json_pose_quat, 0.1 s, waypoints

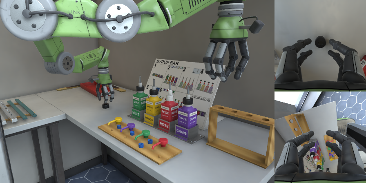R 472 -337 1100, 0 0 -100, -100 10 0, 32, tips 18 -24 146, 18 24 146, -18 24 146, -18 -24 147. L 443 411 853, 0 0 -100, -9 100 -1, 47, tips 19 31 147, 18 -32 147, -18 -31 147, -18 32 147. Base. Camera -41 -700 1220, 51 82 -27, 84 -54 -3
{"right": {"position": [0.472, -0.337, 1.100], "rotation": [0.000, 0.672, -0.741, 0.001], "gripper": 0.032, "thumb": [0.018, -0.024, 0.146], "index": [0.018, 0.024, 0.146], "middle": [-0.018, 0.024, 0.146], "ring": [-0.018, -0.024, 0.147]}, "left": {"position": [0.443, 0.411, 0.853], "rotation": [0.001, -0.045, 0.999, -0.002], "gripper": 0.047, "thumb": [0.019, 0.031, 0.147], "index": [0.018, -0.032, 0.147], "middle": [-0.018, -0.031, 0.147], "ring": [-0.018, 0.032, 0.147]}, "base": [0.000, 0.000, 0.000]}

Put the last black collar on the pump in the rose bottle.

{"right": {"position": [0.472, -0.338, 1.100], "index": [0.018, 0.025, 0.146], "middle": [-0.018, 0.023, 0.146], "ring": [-0.018, -0.023, 0.146]}, "left": {"position": [0.444, 0.410, 0.853], "middle": [-0.018, -0.032, 0.147]}, "base": [0.000, -0.001, 0.001]}
